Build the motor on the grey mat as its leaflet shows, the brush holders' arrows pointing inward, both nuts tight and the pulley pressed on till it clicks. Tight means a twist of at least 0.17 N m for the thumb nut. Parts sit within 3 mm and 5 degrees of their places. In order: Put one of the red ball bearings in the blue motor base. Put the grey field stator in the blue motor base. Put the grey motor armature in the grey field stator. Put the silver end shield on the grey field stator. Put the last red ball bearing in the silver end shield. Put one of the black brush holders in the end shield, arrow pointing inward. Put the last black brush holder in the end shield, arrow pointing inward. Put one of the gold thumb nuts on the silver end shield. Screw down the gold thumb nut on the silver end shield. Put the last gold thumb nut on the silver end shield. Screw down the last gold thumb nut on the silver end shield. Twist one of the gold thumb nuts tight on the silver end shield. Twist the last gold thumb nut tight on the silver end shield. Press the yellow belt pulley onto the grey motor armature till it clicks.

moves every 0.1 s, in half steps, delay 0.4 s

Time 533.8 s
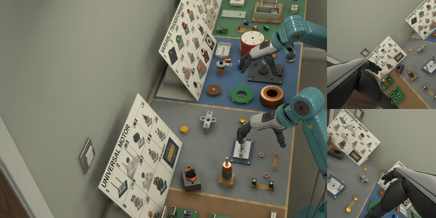C546 R559784564500600500404500529096t515488623i521606624m504606625e643769579 L546761465500600500596500471096t515512623i521394624m504394625e601761414

hold
R500506500 L500504500
R500518500e501520487 L500518500e498514495
R500534500e501540481 L500534500e496530494
R500548500e504550480 L500548500e497536486
R500552500e507548483 L497552501e497528475
R500550500e504548484 L497552501e498530478
R500544500e501546487 L498548499501500498500e497536490
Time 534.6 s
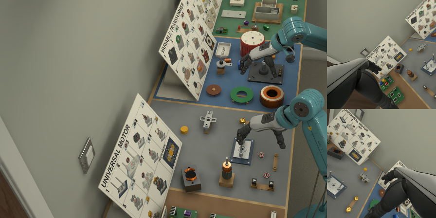C546 R559786564500600500404500529096t515488623i521606624m504606625e644770578 L546764465500600500596500471096t515512623i521394624m504394625e601762414

R500540500e500546489 L498544499e496540498
R500542500e501546487 L498544499e497542501
R500540500e500546485 L500544500498500499500e495544502
R500528500e493544484 L500534500e488540504
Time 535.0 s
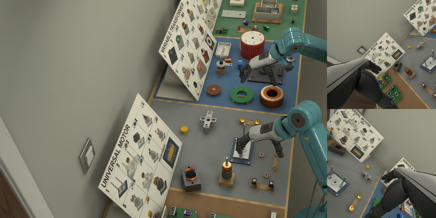C546 R559797564500600500404500529096t515488623i521606624m504606625e645781574 L546775465501600500596499471096t515512623i521394624m504394625e600769410

R500512500e493528486 L499516502e488524504
hold
hold
hold
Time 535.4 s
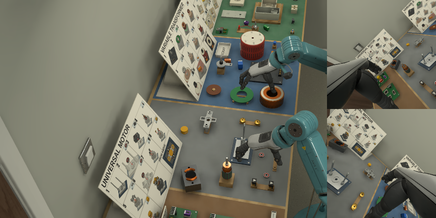C546 R559806564500600500404500529096t515488623i521606624m504606625e645791572 L546784465502600499596498471096t515512623i521394624m504394625e600778409

hold
hold
hold
L498500499
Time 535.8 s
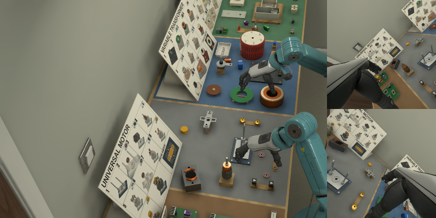C546 R559806564500600500404500529096t515488623i521606624m504606625e644794570 L546785465501600499596498471096t515512623i521394624m504394625e598781410

Re496506498 Le493506501
hold
hold
hold
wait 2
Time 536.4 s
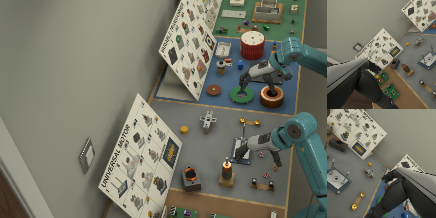C546 R559806564500600500404500529096t515488623i521606624m504606625e644795570 L546785465502600499596498471096t515512623i521394624m504394625e598782410

R507502520e508498529 L505508519501514498500
R512502544e515494558 L509518541500530500500
R519500566e525490573 L514536562500544500500
R522500574e530488564 L518554572500554500500
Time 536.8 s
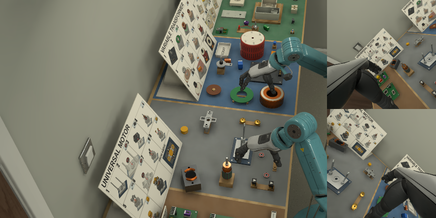C546 R559806564500600500404500529096t515488623i521606624m504606625e643795570 L546785465502600499596498471096t515512623i521394624m504394625e597782410

R520500562 L519566575502556501500
R514500545 L519570575502556501500
R507500525 L519574575502556501500
L517574574502556501500
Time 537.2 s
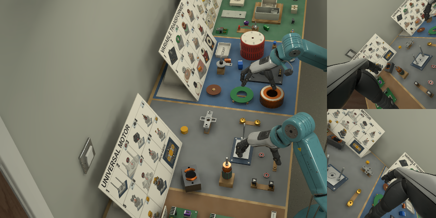C546 R561806572500600500404500529096t515488623i521606624m504606625e646794580 L547789472502600499589498454096t515512623i521394624m504394625e598783411

L518574572503556499500
L518574572503554499500
L518576572502554501500
L516578571502552501500
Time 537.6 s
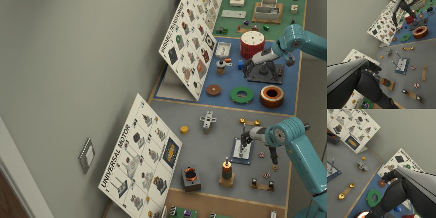C546 R565806582500600500404500529096t515488623i521606624m504606625e651792586 L551803488501600498563498422096t515512623i521394624m504394625e599785414

L515578569502552501500
L516578567502550501500e481508563
L516578562502546501500
L514574555503542499500
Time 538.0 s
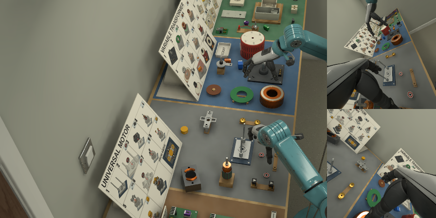C546 R565806582500600500404500529096t515488623i521606624m504606625e651792586 L555819503501600498527498404096t515512623i521394624m504394625e595786421

L509562541502530501500
L505546524500518500500
L504524510500508500500
hold
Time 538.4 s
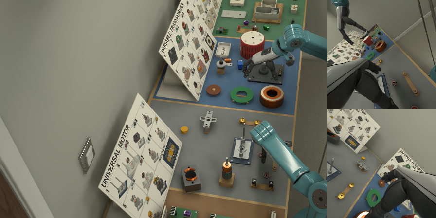C546 R564806582500600500404500529096t515488623i521606624m504606625e651792586 L558836518500600499491499400096t515512623i521394624m504394625e590787434

hold
hold
hold
Li499500500m500507500
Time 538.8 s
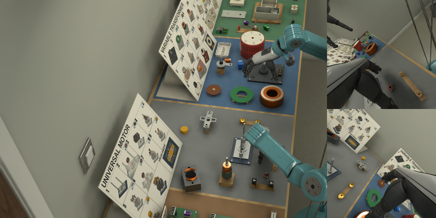C546 R564806582500600500404500529096t515488623i521606624m504606625e651792586 L559846524501600499475499403096t515512623i521394624m504394625e588787442

Li497500500m500533494
Li495500500m501555473
Li495500500m502550457
Lm502527461
hold
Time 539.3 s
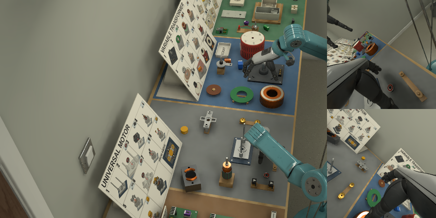C546 R564806582500600500404500529096t515488623i521606624m504606625e651792586 L560846524500600499476500403096t515512623i521394624m504399625e588787442

Lm500503492
Lm500501495
Lm500500496
hold
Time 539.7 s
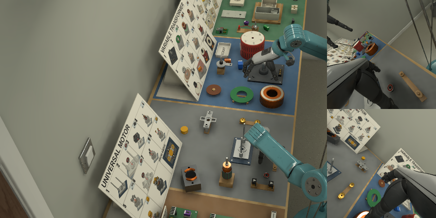C546 R564806582500600500404500529096t515488623i521606624m504606625e651792586 L560846524500600499476500403072t515512623i515395624m506456582e588787442

hold
L500502500t500497501i500508502
L500506500t500492502i500514502
L501508498t500489501i500516497
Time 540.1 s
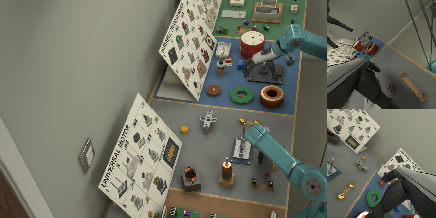C546 R564806582500600500404500529096t515488623i521606624m504606625e651792586 L560846524500600499476500403072t515512623i515395624m506456575e588787442

L501510498t500488500i500512493
L499512497t500491498i500510486
L501512498502502501500t500491493i501511486
L501510498t500488486i501510490
L499510497t500489485i501509496
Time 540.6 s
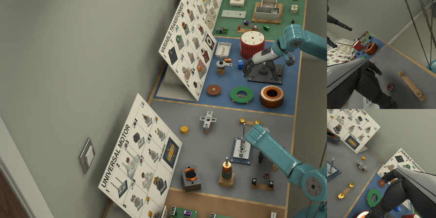C546 R564806582500600500404500529096t515488623i521606624m504606625e651792586 L560847524500600500476500403053t515503625i515412624m506456574e588788442

L499510497t500490489i500502499
L501510498t501492495i500501499
L502510501t500497499i501506498m500500499
L502512501t500500499i500502500m500500499
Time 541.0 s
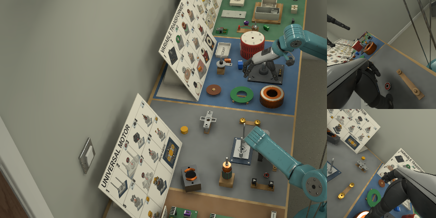C546 R565806582500600500404500529096t515488623i521606624m504606625e651792586 L560849523500600500475500403032t516488615i516425608m506456574e589788442

L500512500t500497499m501500500
L500510500t501495498i501504499m500500499
L500510500t501490497i502510496m500500497
L500510500t501499500i500499500m500500501
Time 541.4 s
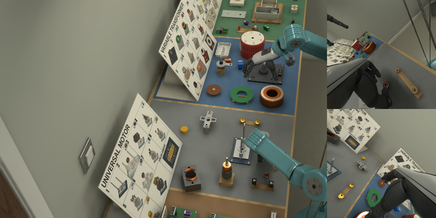C546 R564806582500600500404500529096t515488623i521606624m504606625e651792586 L560852523500600500475500403021t516480607i517430607m506456574e589788443

L500510500t500502501i499495502m500500502
L500510500
L500512500
L500512500
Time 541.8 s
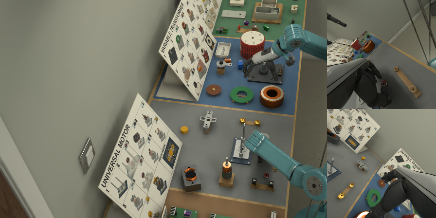C546 R564806582500600500404500529096t515488623i521606624m504606625e651792586 L560854523500600500475500403012t517473605i518436605m506456572e590788444

L500510500
L500510500
L500510500
L500500500
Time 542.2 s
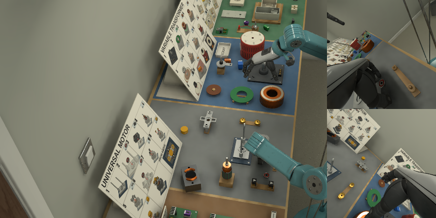C546 R564806582500600500404500529096t515488623i521606624m504606625e651792586 L560856523500600500475500403018t517477606i517430608m506456574e590788444

Li499499501
hold
Li500498501
hold
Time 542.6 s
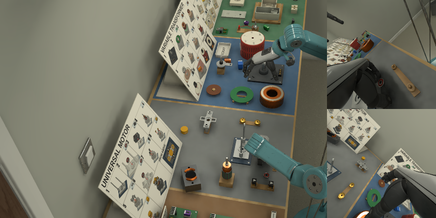C546 R565806582500600500404500529096t515488623i521606624m504606625e651792586 L560857523500600501475501403018t517477606i517430607m506456574e590788445

hold
L501496498
L501492498
hold
Li500501500
hold
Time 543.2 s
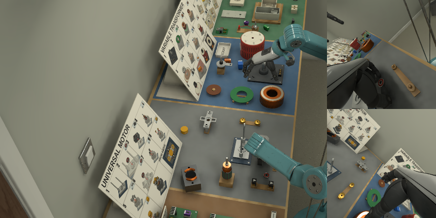C546 R564806582500600500404500529096t515488623i521606624m504606625e651792586 L560857523500600500475500403019t517477606i517429608m506456574e590788445

hold
Lt501495500i501505500
hold
Li500505500
Lt500498500i500505500
Li500505500
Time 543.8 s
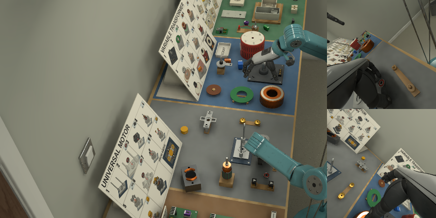C546 R564806582500600500404500529096t515488623i521606624m504606625e651792586 L560856523500600500475500403019t517477606i517429608m506456574e590788444

Lt500498500i501505500
Lt500497500i501506500
Lt500496500i501506500
Lt500499499i500502498m500500499
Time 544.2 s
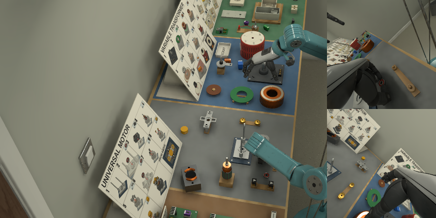C546 R564806582500600500404500529096t515488623i521606624m504606625e651792586 L560856523500600500475500403010t518472606i518436608m506456574e590788444

Lt500497498i500503497m500500497
L500498500
L500490500m500500497
L500480500m500500497
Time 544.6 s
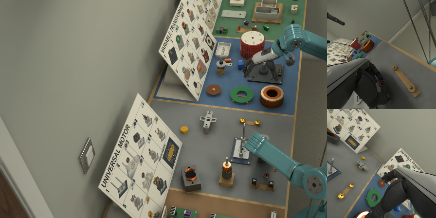C546 R565806582500600500404500529096t515488623i521606624m504606625e651792586 L560856523500600500475500403008t518471607i518440610m506456574e590788444

L500476500
L500464500m500500497
L500446500
L500440500m500500497
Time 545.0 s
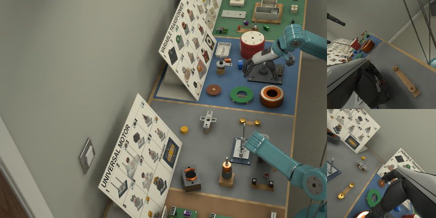C546 R564806582500600500404500529096t515488623i521606624m504606625e651792586 L560854523500600500475500403008t518470607i518438608m506456571e590788444

L500448500
L499466502
L500486500m500499498
hold
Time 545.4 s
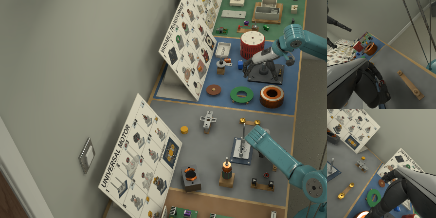C546 R564806582500600500404500529096t515488623i521606624m504606625e651792586 L560845523500600500475500403008t518470607i518438608m507456568e589788441

L500500500
L500500500
B501497500
B502489501
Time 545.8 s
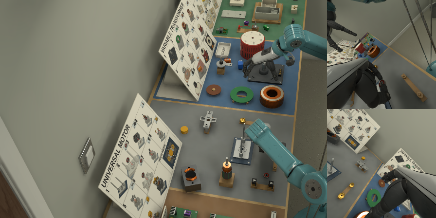C546 R564806582500600500404500529096t515488623i521606624m504606625e651792586 L560839523500600500475500403008t518470607i518438608m507456565e587787440

B504478502
B507466502
B510456502
B511448503
B512442504
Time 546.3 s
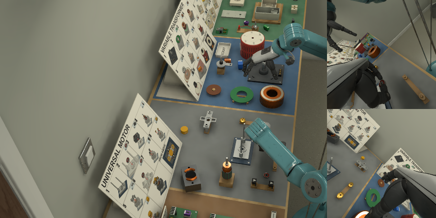C546 R565806584500600500404500529096t515488623i521606624m504606625e651792588 L560839525500600501475501403008t518470607i518438608m507455564e588787441

B513439504
B514437504
B513438504
B512442504
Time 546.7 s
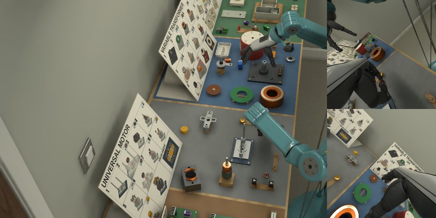C546 R565806605500600500404500528096t515488623i521606624m504606625e652792607 L561839545500600500476500403008t518470607i518438608m507455564e590787459

B511448504
B510455503
B508464502
B505474502
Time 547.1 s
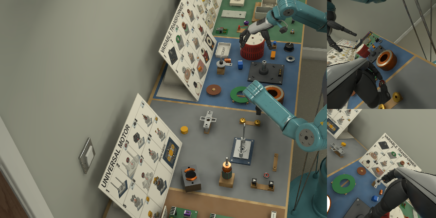C546 R566807632500600500404500527096t515488623i521606624m504606625e653792635 L563839573500600500477500403008t518470607i518438608m507455564e592787486

B503486501
hold
hold
hold
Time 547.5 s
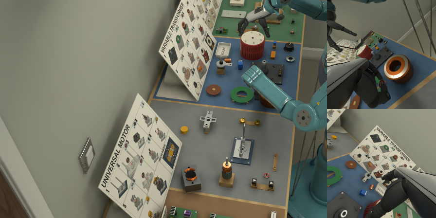C546 R567807651500600500403500526096t515488623i521606624m504606625e653792655 L564839591500600500478500403008t518470607i518438608m507455564e594787507

hold
hold
hold
hold
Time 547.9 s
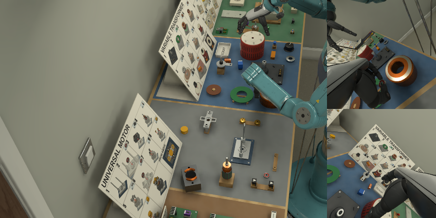C546 R567806652500600500403500526096t515488623i521606624m504606625e653792659 L564839592500600500478500402008t518470607i518438608m507455564e594787510

L494478487500490500500
L489456469500478500500
L480446442500460500500
L470448421500444500500
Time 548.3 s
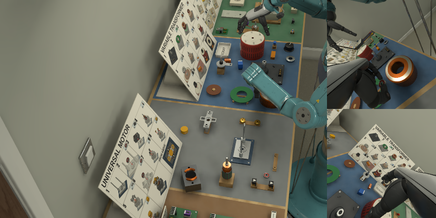C546 R567806652500600500403500526096t515488623i521606624m504606625e653792659 L564839592500600500478500402008t518470607i518438608m507455564e594787510

L465454406500434500500
L463460401500430500500
L463468399500428500500
L462476396500426500500e557498450
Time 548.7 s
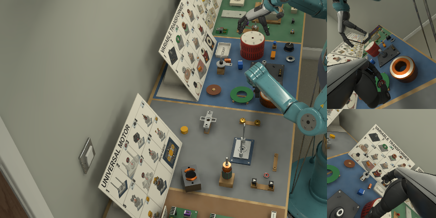C546 R567806652500600500403500526096t515488623i521606624m504606625e653792659 L561831584500600500499500400008t518470607i518438608m507455564e596786503

L460482395498426499500e558502463
L460488395498424499500
L460498395498424499500
L463512399498428499500t498498498i501505498
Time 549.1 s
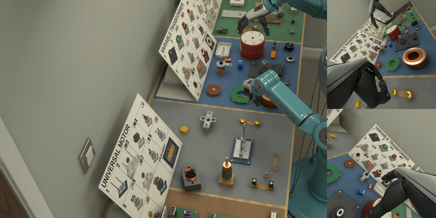C546 R567806652500600500403500526096t515488623i521606624m504606625e653792659 L553823563500600501549501413008t518470607i518438608m507455564e606785486

L471542417498442499500
L478572442500458500500
L489594469500476500500
L496602490
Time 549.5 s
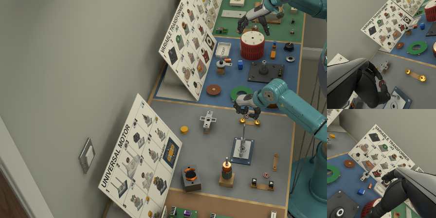C546 R567806652500600500403500526096t515488623i521606624m504606625e653792659 L545821541500600500587500451008t518470607i518438608m507455564e618785480

L502588501
L503562503
L501532503
L501512503
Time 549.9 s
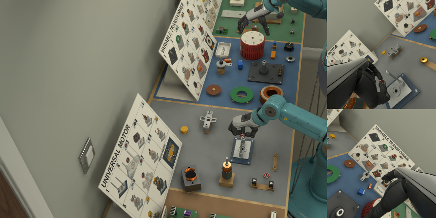C546 R567806652500600500403500526096t515488623i521606624m504606625e653792659 L541836530500600501597500476008t516470607i518438609m507455564e625788483

L500502500
hold
hold
hold
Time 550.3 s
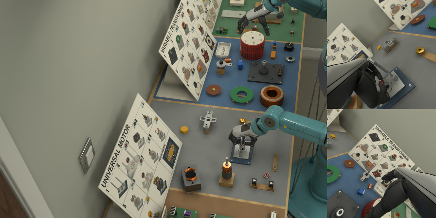C546 R567806652500600500403500526096t515488623i521606624m504606625e653792659 L541847530500600501597500475008t516470607i518438609m507455564e627790486

hold
L500504500
L502506501
L501508503497500501500
L502508501
L500508500
L500508500t501498498
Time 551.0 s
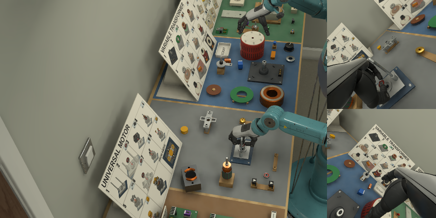C546 R567806652500600500403500526096t515488623i521606624m504606625e653792659 L542847530500600500597500475008t516470607i518438609m507455564e627790486

L500508500
L500508500
L500510500
L499510502
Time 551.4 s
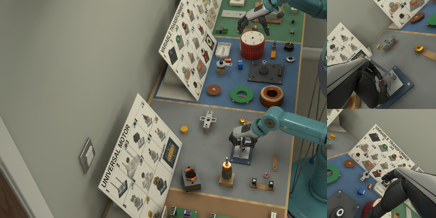C546 R567806652500600500403500526096t515488623i521606624m504606625e653792659 L542849530500600499597500475008t516470607i518438609m507455564e627790487

L502510501
L502510501
hold
L500500500
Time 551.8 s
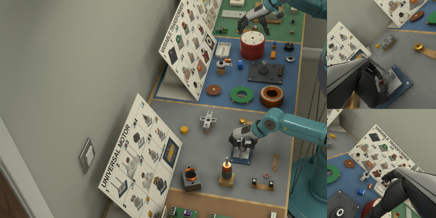C546 R567806652500600500403500526096t515488623i521606624m504606625e653792659 L542851530500600499597500475008t518470607i518438609m507455564e627791488

hold
hold
hold
hold
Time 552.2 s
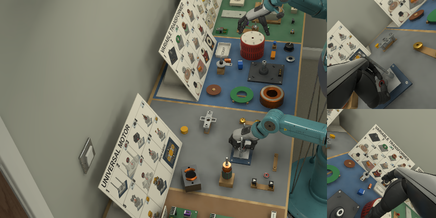C546 R567806652500600500403500526096t515488623i521606624m504606625e653792659 L542852530499600499597500475008t518470607i518438608m507455564e627791488

hold
Lt499499499i501504498
Li500502499
Lt500501500i500499500
hold
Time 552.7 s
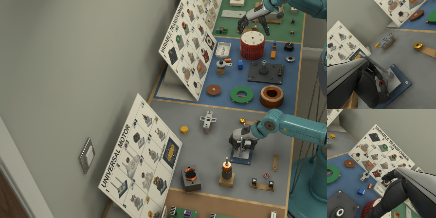C546 R567806652500600500403500526096t515488623i521606624m504606625e653792659 L542852530500600499597500475008t518470607i518438609m507455564e627791488

Lt500502500i500498500
Lt500503500i500497500
Lt500504500i499495500
Lt500505500i499492499m500501504
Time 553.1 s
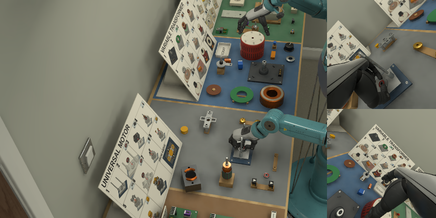C546 R567806652500600500403500526096t515488623i521606624m504606625e653792659 L542852530500600499597500475009t517470607i518438608m507455564e627791488

Lm500500506
Lt499501500i499497500m500500506
Lm500500505
L500482500i500501500m500501504
